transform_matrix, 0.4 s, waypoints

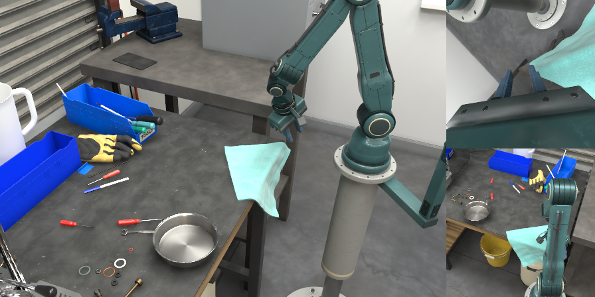R 151 -159 945, -40 -13 -91, 87 27 -42, 34. Camera 741 771 1675, -29 -75 -59, -94 35 0
matrix: -0.298 0.865 -0.403 0.151 0.954 0.269 -0.128 -0.159 -0.002 -0.422 -0.906 0.945; gripper: 0.034

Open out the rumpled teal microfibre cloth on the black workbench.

matrix: 0.027 0.988 -0.155 0.271 0.999 -0.031 -0.025 -0.126 -0.029 -0.154 -0.988 0.966
